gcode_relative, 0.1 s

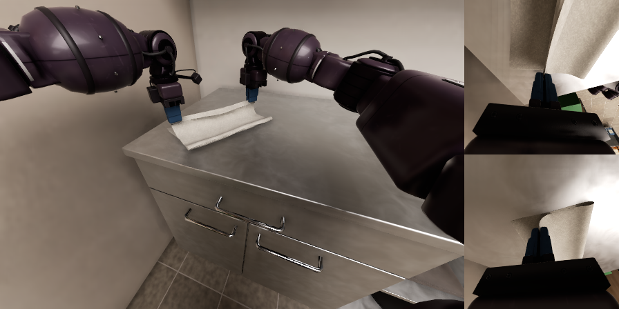R 876 -361 965, 0 -1 -100, -98 -19 1, 2. L 817 -55 964, 0 -1 -100, -98 -20 0, 2. Camera 339 -35 1166, 72 -32 -62, -41 -91 0

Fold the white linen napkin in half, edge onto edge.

T1 G91 G1 X3.2 Y0.6 Z-4.2 A0.0 B0.0 C0.0 S4.7
T2 G91 G1 X4.2 Y0.1 Z-4.4 A0.0 B0.0 C0.0 S0.0
